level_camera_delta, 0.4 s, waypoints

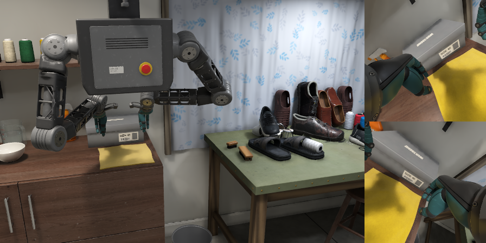R -209 565 1657, 0 100 0, -25 0 97, 28, tips 15 25 124, 21 68 125, 4 69 125, -12 69 122. L -407 563 1603, 1 100 -1, 26 -1 -97, 28, tips 15 -25 125, 21 -68 125, 4 -68 126, -12 -69 122. Base. Camera 749, 0 30 95, 100 1 0

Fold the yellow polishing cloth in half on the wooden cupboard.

R476577560505497501499t500500500i500500500m500500500r500500500 L481577557504497502499t500500500i500500500m500500499r500500500 B500500500
